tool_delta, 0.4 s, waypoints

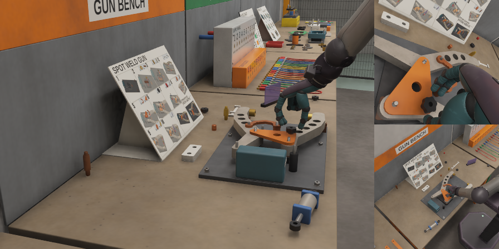R 289 385 1142, -1 100 0, -73 0 69, 40, tips 15 19 124, 24 74 125, 6 74 125, -10 40 66, -21 40 59. Base. Camera 487, 0 32 95, 100 1 0

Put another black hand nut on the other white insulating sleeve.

R497502485500500500499t500499500i500501500m500501500r500500500l500499501 B500500500
